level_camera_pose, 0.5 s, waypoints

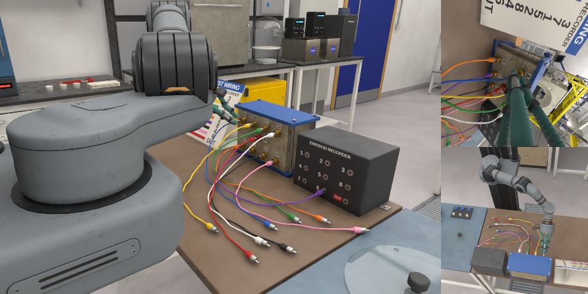R 42 322 1067, 63 64 43, -23 -38 90, 16. Base. Camera 473, 0 37 93, 100 0 0
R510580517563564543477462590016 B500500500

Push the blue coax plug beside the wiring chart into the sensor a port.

R515581520563564544477462589000
